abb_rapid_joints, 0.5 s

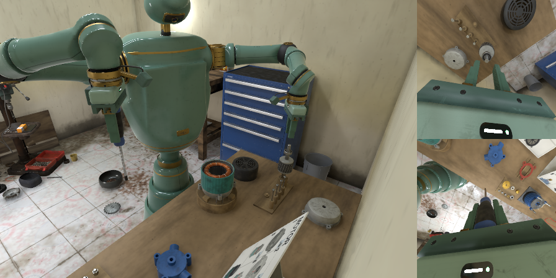R joints 119 63 -96 105 150 -127 28, 425 -332 413, 0 0 -100, 87 -49 0, 29. L joints 102 52 -103 100 124 -100 -50, 473 283 266, 0 0 -100, -79 62 1, 30. Torso joints 407. Base. Camera 971 -456 676, -72 52 -47, 58 82 1
T_ROB_R: MoveAbsJ [118.7,62.7,-96.4,105.3,150.3,-127.0,28.3], vmax, fine, tool0;
T_ROB_R: g_MoveTo 29.1;
T_ROB_L: MoveAbsJ [102.0,52.4,-103.0,100.2,124.3,-99.7,-50.3], vmax, fine, tool0;
T_ROB_L: g_MoveTo 30.4;
Set_torso [406.9];
Set_base [0.0,0.0,0.0];

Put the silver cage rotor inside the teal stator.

T_ROB_R: MoveAbsJ [118.8,62.7,-96.4,105.3,150.3,-127.1,28.3], vmax, fine, tool0;
T_ROB_R: g_MoveTo 18.9;
T_ROB_L: MoveAbsJ [97.0,52.5,-102.7,98.8,118.9,-95.5,-53.1], vmax, fine, tool0;
